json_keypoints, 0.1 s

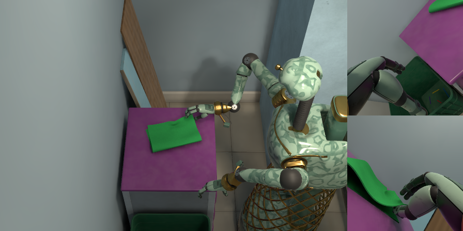R 463 -216 787, 74 6 -67, 66 5 75, 24, tips 13 21 104, 18 58 105, 4 58 105. L 374 190 827, 0 0 -100, -100 0 0, 81, tips 13 10 103, 18 -89 104, 3 -90 105. Camera 472 1036 2456, 3 -60 -80, -100 -2 -2
{"right": {"points": [373.8, -222.9, 867.4, 448.3, -216.9, 770.9, 477.8, -214.8, 804.0], "thumb": [13.0, 20.9, 104.3], "index": [17.6, 58.2, 104.9], "middle": [3.7, 57.7, 105.2]}, "left": {"points": [374.3, 190.0, 946.9, 323.8, 190.3, 827.0, 424.4, 190.2, 826.8], "thumb": [12.7, 10.3, 103.3], "index": [17.8, -89.0, 104.3], "middle": [3.5, -89.5, 105.3]}}

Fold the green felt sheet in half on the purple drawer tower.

{"right": {"points": [371.0, -225.8, 866.6, 447.1, -211.7, 772.9, 471.6, -207.3, 801.0], "thumb": [13.0, 24.9, 104.2], "index": [17.6, 55.1, 104.9], "middle": [3.7, 53.2, 105.2]}, "left": {"points": [374.1, 189.4, 947.1, 323.6, 189.7, 827.2, 424.2, 189.6, 827.1]}}
